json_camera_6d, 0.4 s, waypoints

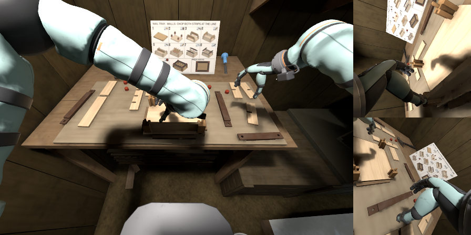R 253 -103 443, 0 63 77, -49 -67 55, 66, tips 13 0 104, 20 79 105, 6 78 105. L -63 -24 457, -50 55 67, 21 82 -53, 66, tips 13 0 104, 20 -79 105, 5 -79 105. Base. Head 1 42. Camera 463, 0 -63 -77
{"right": {"position": [0.253, -0.103, 0.443], "rotation": [-0.870, 0.383, -0.311, -0.493, -0.672, 0.553], "gripper": 0.066, "thumb": [0.013, 0.000, 0.104], "index": [0.020, 0.079, 0.105], "middle": [0.006, 0.078, 0.105]}, "left": {"position": [-0.063, -0.024, 0.457], "rotation": [0.842, 0.127, 0.525, 0.206, 0.823, -0.530], "gripper": 0.066, "thumb": [0.013, 0.000, 0.104], "index": [0.020, -0.079, 0.105], "middle": [0.005, -0.079, 0.105]}, "base": [0.000, 0.000, 0.000], "head": [0.009, 0.733]}

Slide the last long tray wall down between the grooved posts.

{"right": {"position": [0.253, -0.102, 0.443], "rotation": [-0.870, 0.383, -0.311, -0.493, -0.671, 0.553], "gripper": 0.066, "thumb": [0.013, 0.000, 0.104], "index": [0.020, 0.078, 0.105], "middle": [0.006, 0.078, 0.105]}, "left": {"position": [-0.174, -0.052, 0.482], "rotation": [0.729, -0.252, 0.636, 0.583, 0.715, -0.386], "gripper": 0.066, "thumb": [0.013, 0.000, 0.104], "index": [0.020, -0.078, 0.105], "middle": [0.005, -0.078, 0.105]}, "base": [0.000, 0.000, 0.000], "head": [0.011, 0.733]}
